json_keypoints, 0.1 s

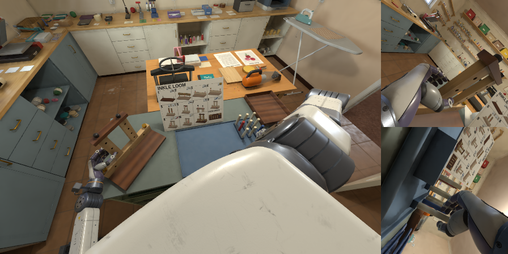R 147 -630 955, 33 -92 -20, 94 34 1, 25, tips 15 26 124, 21 66 125, 4 67 125, -13 67 122, -27 70 109. L 561 116 1006, 40 -91 -8, -92 -40 0, 44, tips 15 -17 124, 21 -76 125, 4 -76 125, -13 -77 121, -27 -79 109. Base. Camera 107 -43 1609, 45 -34 -83, -61 -79 0
{"right": {"points": [107.1, -519.8, 978.3, 125.7, -638.0, 954.4, 168.2, -622.9, 954.7], "thumb": [15.1, 26.3, 124.0], "index": [20.9, 65.8, 125.2], "middle": [3.9, 66.8, 125.5], "ring": [-12.5, 67.4, 121.8], "little": [-27.5, 69.7, 109.2]}, "left": {"points": [513.1, 225.8, 1016.4, 531.5, 103.4, 1006.4, 589.9, 128.8, 1006.2], "thumb": [14.9, -17.4, 124.3], "index": [20.7, -75.9, 125.5], "middle": [3.8, -76.5, 125.0], "ring": [-12.7, -76.9, 121.3], "little": [-27.5, -79.4, 108.8]}, "base": [0.0, 0.0, 0.000]}

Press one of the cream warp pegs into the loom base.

{"right": {"points": [107.2, -519.8, 978.5, 128.9, -636.9, 954.6, 165.0, -624.0, 954.9], "thumb": [15.1, 32.6, 124.1], "index": [20.9, 61.5, 125.3], "middle": [3.9, 62.3, 125.0], "ring": [-12.5, 62.8, 121.8], "little": [-27.5, 62.7, 109.2]}, "left": {"points": [513.1, 225.8, 1016.5, 534.2, 104.7, 1006.4, 587.0, 127.5, 1006.3], "thumb": [14.9, -21.4, 124.3], "index": [20.7, -71.4, 125.5], "middle": [3.8, -72.5, 125.0], "ring": [-12.7, -72.9, 121.3], "little": [-27.5, -73.8, 108.8]}, "base": [0.0, 0.1, 0.000]}
